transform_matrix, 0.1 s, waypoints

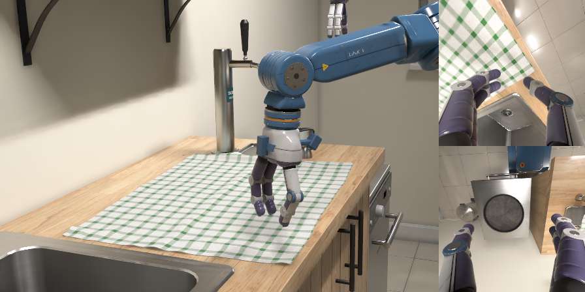R 533 -234 1226, 0 0 -100, 0 100 0, 126, tips 0 -75 146, 12 74 147, -12 74 147. L 401 780 987, 8 4 -100, -79 61 -4, 38, tips 0 28 146, 12 -27 147, -12 -27 147. Camera 76 1709 1340, 40 -88 -23, -91 -41 -4
right matrix: -1.000 -0.003 -0.003 0.533 -0.003 1.000 0.000 -0.234 0.003 0.000 -1.000 1.226; gripper: 0.126; thumb: 0.000 -0.075 0.146; index: 0.012 0.074 0.147; middle: -0.012 0.074 0.147
left matrix: -0.607 -0.791 0.079 0.401 -0.791 0.611 0.037 0.780 -0.077 -0.040 -0.996 0.987; gripper: 0.038; thumb: 0.000 0.028 0.146; index: 0.012 -0.027 0.147; middle: -0.012 -0.027 0.147

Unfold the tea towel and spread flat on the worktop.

right matrix: -1.000 -0.002 -0.001 0.534 -0.002 1.000 0.000 -0.235 0.001 0.000 -1.000 1.225
left matrix: -0.664 -0.741 0.098 0.385 -0.740 0.670 0.058 0.799 -0.109 -0.033 -0.994 0.981
